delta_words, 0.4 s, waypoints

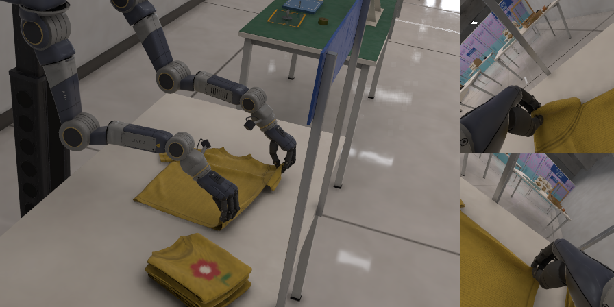R 100 1005 1398, 19 98 -9, 90 -21 -38, 0, tips 15 45 122, 21 56 125, 4 53 124, -13 50 121, -28 52 109. L 273 1000 1672, 7 100 -3, -92 7 38, 0, tips 16 -43 122, 23 -57 126, 5 -52 124, -12 -49 122, -27 -51 109. Base. Camera 1051, 5 50 86, 99 -11 0

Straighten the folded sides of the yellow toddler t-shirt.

R right 9 up 28 tipnear 1 tipright 3t503520490i500485494m501494497r500500500l500500500 L left 3 up 63 away 6 tipnear 3 tipright 6t502478490i497518493m500505498r500501500l500500500 B500500500
